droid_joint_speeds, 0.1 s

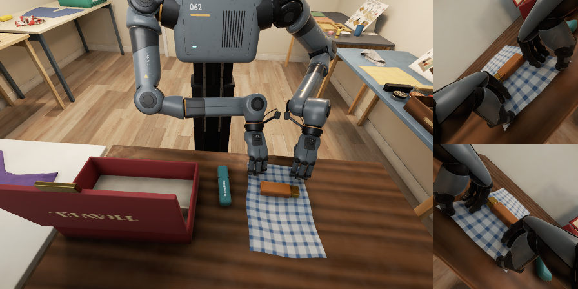R joints 32 10 -85 98 -5 -91 94, 377 136 16, 0 1 -100, 100 1 0, 29, tips 17 22 124, 25 68 125, 6 67 124, -14 67 121. L joints -24 55 -21 128 23 -43 22, 399 269 17, 1 0 -100, -94 34 -1, 27, tips 16 -23 124, 25 -66 125, 6 -66 125, -14 -67 121. Torso joints 755. Base. Camera 852 -60 582, -72 7 -69, 7 100 3

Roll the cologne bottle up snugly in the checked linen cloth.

[0.01, -0.01, 0.02, -0.02, 0.01, 0.01, -0.01, 0.88, 0.000, 0.000, 0.000, -0.001, -0.011, 0.000, 0.000, -0.012, 0.000, 0.001, -0.015, 0.000, 0.03, -0.02, -0.02, 0.00, -0.02, -0.03, 0.01, 0.84, 0.005, -0.015, 0.004, -0.002, 0.022, 0.001, 0.000, 0.015, 0.000, 0.001, 0.015, 0.000, 0.000, 0.000, 0.000, 0.00]
